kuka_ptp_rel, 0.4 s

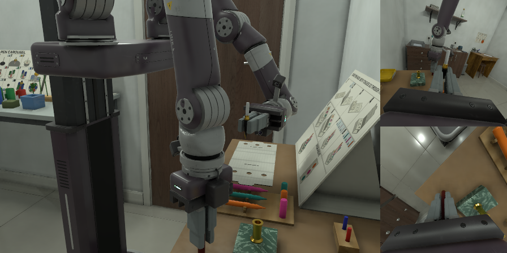R joints 25 50 40 77 0 12 2, 402 -350 842, 1 0 -100, 46 89 0, 11. L joints -12 67 64 18 -91 -91 -148, 416 -113 973, -23 -97 0, -97 23 1, 11. Torso joints 833. Camera 560 -763 1170, -38 88 -29, 92 40 0

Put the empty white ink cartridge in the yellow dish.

R: PTP_REL {A1 -0.09, A2 -0.14, A3 0.09, A4 0.13, A5 -0.01, A6 -0.11, A7 0.10}
R: GRIP(31.5)
L: PTP_REL {A1 0.04, A2 -0.17, A3 0.18, A4 0.07, A5 -0.02, A6 -0.03, A7 -0.11}
L: GRIP(0.0)
